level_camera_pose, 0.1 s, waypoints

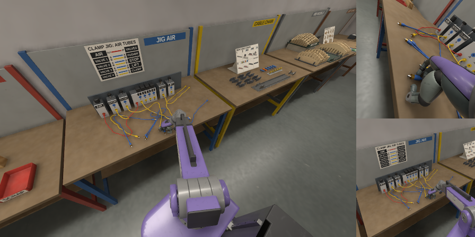R -100 840 628, -2 100 -8, -97 0 22, 12, tips 18 26 104, 18 70 105, 6 35 85, -8 31 77, -18 31 68. Base. Camera 838, 0 73 68, 100 0 0
R475710407498600492403500522012t500500500i500500500m500500500r500500500l500500500 B500500500

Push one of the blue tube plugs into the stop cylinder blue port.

R475700410498600492403500522011m500501502r500500501l500502503
